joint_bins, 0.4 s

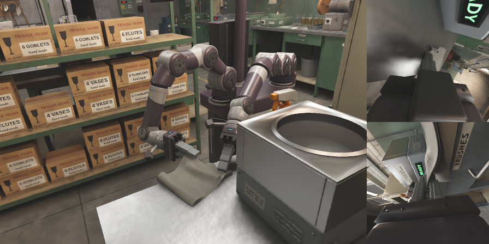R joints 77 44 32 81 -99 -89 -67, 361 -511 885, 93 36 -8, -7 -2 -100, 15. L joints -60 78 -13 51 154 -10 -61, 450 -462 877, 47 -68 -56, 33 -46 83, 0. Torso joints 596. Camera 968 -829 1351, -81 38 -44, 46 89 -7

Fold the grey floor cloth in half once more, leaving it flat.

131 128 128 127 125 127 129 40 128 128 128 128 128 128 128 6 128
